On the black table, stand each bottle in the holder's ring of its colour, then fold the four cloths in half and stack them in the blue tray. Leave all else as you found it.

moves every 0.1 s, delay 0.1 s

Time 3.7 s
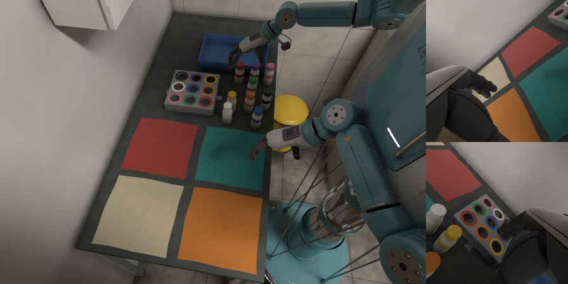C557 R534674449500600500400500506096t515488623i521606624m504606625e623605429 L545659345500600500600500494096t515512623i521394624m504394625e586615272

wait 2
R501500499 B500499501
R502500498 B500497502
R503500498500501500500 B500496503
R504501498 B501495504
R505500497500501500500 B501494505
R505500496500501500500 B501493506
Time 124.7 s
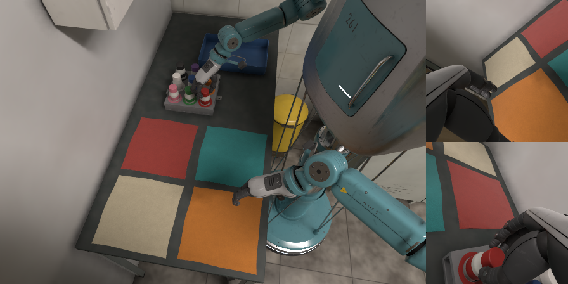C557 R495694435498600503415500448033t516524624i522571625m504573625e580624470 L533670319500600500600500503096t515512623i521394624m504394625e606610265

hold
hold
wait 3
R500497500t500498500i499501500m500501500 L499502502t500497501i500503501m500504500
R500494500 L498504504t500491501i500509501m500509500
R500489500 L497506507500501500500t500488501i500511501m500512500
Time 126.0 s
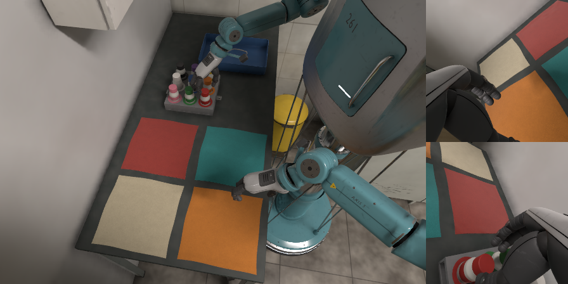C557 R496686435498600503415500448046t515516624i521577625m504577625e582623472 L530675324500600500600500500065t515493625i521414626m504414625e603614270

R522500476499513500500 L491519520500503501500t501485498i500508499m500504499
R522504475499515500500 L490519520500503500500t500498500i500504500m500504500
R522506475499515500500 L490519520500503500500t500501500i500501500m500502500
R523507475500515500500e526506469 L490519520t500490499i500508499m500505500
R523508476500514500500e522502478 L490519520500502501500t499500500i500501500m500501500
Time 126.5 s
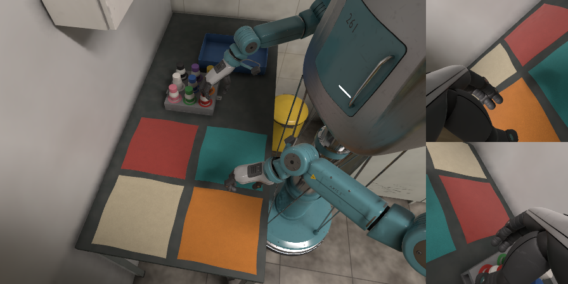C557 R506685423498600502405499468046t515516624i521577625m504577625e596629457 L525684334500600500600500495047t516483624i521422625m504421625e598620280

R522510476500514500500e518500480 L490519521501503501500t500501500m500501500
R521513477499514500500e516500479 L490519520501503501500
R520517478499514500500e513500480 L491519520500503500500
R517522481499515500500e509501481 L492521519500503500500i500499500
R515525483500515501500e504501482 L492522518500503500500
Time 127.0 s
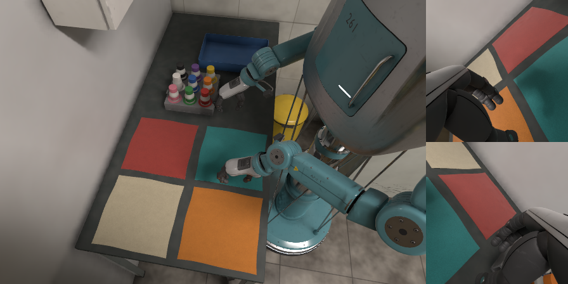C557 R518692411499600501400499494046t515516624i521577625m504577625e606629446 L520695345499600500600501491045t515483624i521423625m504423625e593625291

R513527485500514501500e500501485 L494523516500503500500
R512527486499512500500e495502488 L496523514500503501500
R509525489499507500500e491503495 L497522512
R506523493e488503502 L498520510501502500500
R503521497e486503506 L499517507
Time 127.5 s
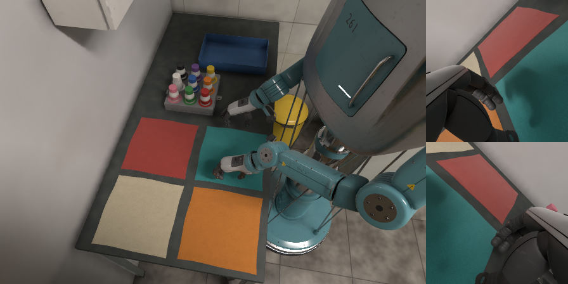C557 R524705403498600500401498516046t515516624i521577625m504577625e605630439 L517707353498600500599502486045t515483624i521423625m504423625e588627302

R501517499e486502507 L500514504500501500500
R500512500e488502507 L500510503500501500500
R500508501e491501505 L500507502
R500505501e495501503
Re498500501
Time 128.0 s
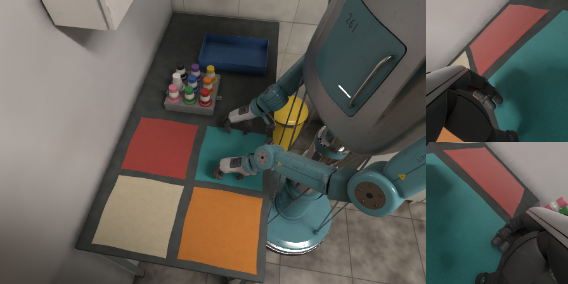C557 R525713402498600500401498516046t515516624i521577625m504577625e599631442 L517713355499600500599501483045t515483624i521423625m504423625e586627308

hold
hold
R500502500 L500502500
R500505500 L500504500
R500507500 L500505500
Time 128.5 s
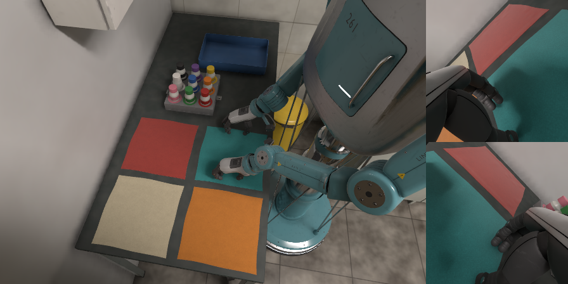C557 R525714403498600500401498516046t515516624i521577625m504577625e598631442 L517714355499600500599501483045t515483624i521423625m504423625e586627308

R500507500500501500500 L500504501
R500507500
R500505500 L500501500
R500505500 L500502499
L500503500
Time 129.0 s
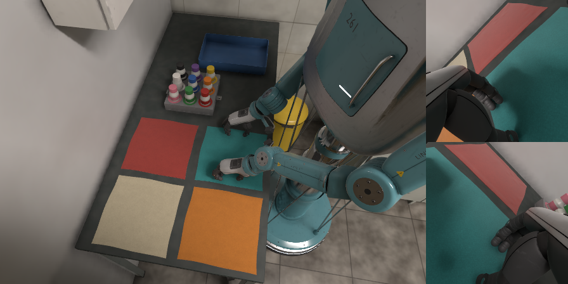C557 R525716402499600500401499517046t514516624i521577625m504577625e597631440 L517716355499600501599501483045t515483624i521423625m504423625e586627310

R501504501t501501500 L499503500
R501503501 L499502500
R501502501t502502500m501500500 L499501500
Rt502502501 L500502500
Rt502502501
Rt502502501
hold
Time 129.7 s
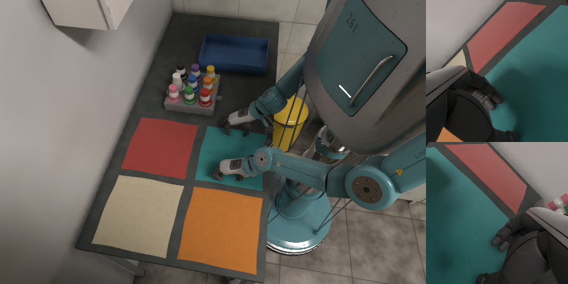C557 R525716402499600500401499517046t514516625i521577625m505577625e597631440 L517716356499600500599501483046t515484624i521423625m504423625e586627311

Rt503502500 Lt500500501
hold
Rt502504500i500498500m499497500 Lt500497500i500503500m500502500
Rt501506500i500496500m499495500 Lt500494500i500505500m500505500
R500503501 Li500505500
Ri500496500m500495500 Li500505500m500505500
Rt501501499i500496500m500495500 Lt500499499i500505500m500505500
Rm500495500 L499503499i500505500m500505500
